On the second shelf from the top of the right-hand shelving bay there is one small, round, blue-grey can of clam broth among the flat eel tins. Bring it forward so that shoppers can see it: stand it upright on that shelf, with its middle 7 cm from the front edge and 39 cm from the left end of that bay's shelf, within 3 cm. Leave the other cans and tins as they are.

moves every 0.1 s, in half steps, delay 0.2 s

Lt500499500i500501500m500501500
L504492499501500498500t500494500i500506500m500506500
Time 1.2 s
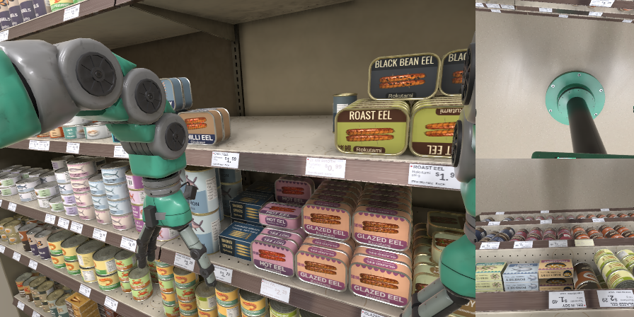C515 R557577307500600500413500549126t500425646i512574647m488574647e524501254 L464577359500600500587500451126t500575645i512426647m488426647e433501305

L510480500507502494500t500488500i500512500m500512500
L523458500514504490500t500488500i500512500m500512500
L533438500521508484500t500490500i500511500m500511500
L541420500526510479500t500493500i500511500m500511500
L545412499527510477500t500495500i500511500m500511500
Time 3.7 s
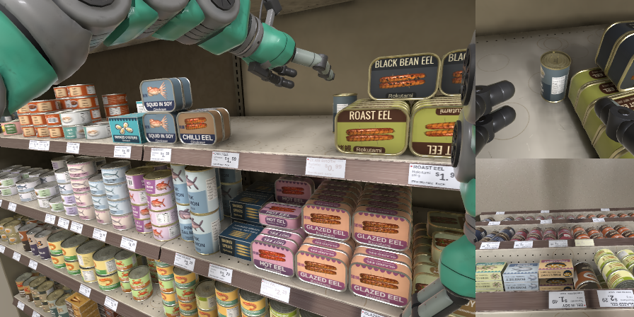C515 R557577307500600500413500549126t500425646i512574647m488574647e524501254 L531499385570540558564499423065t500542646i512460647m488460647e443496299

hold
hold
hold
L508506506497498497500
L518512514492496494500
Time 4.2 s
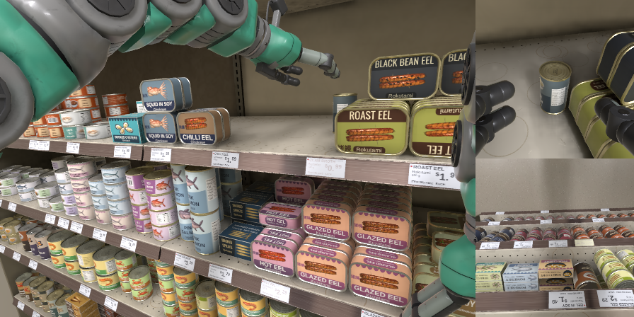C515 R557577307500600500413500549126t500425646i512574647m488574647e524501254 L533499387571538559564500423065t500542646i512460647m488460647e445498302

L529522524488494493500
L534528531485492491500
L539530532485492489500
L539528532485492489500
L539530532485492489500
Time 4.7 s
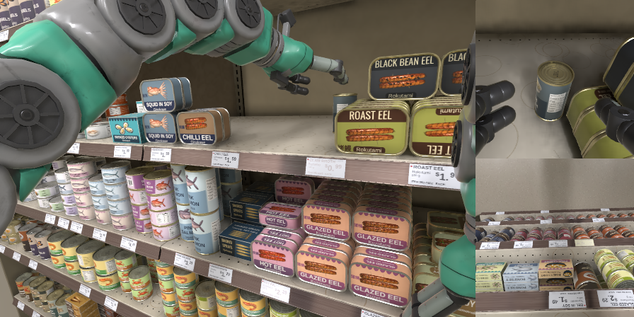C515 R557577307500600500413500549126t500425646i512574647m488574647e524501254 L540504392571539559567489426065t500542646i512460647m488460647e451502307

L539530532484490487500
L541530533484490487500
L539528532485492489500
L532522527487494491500
L523518519492496492500
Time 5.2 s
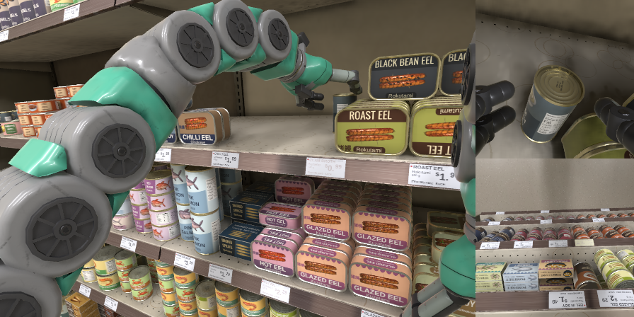C515 R557577307500600500413500549126t500425646i512574647m488574647e524501254 L551512401570542558571471436065t500542646i512460647m488460647e465515321

L515512511497496495500
L505502503500498498500
hold
L498500500
hold
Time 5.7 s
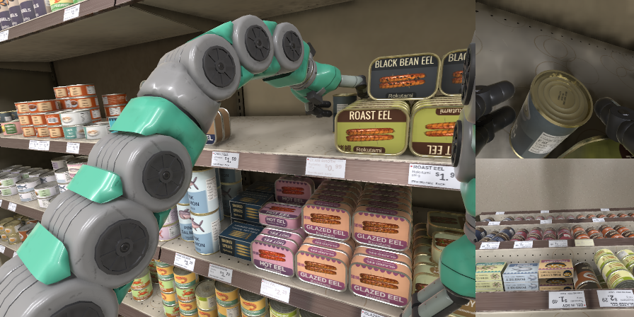C515 R557577307500600500413500549126t500425646i512574647m488574647e524501254 L554514404570542558571466439065t500542646i512460647m488460647e469520324

Lt500497500i500503500m500503500
Lt500495500i500505500m500505500
hold
Lt500495500i500505500m500505500
Lt500495500i500505500m500505500
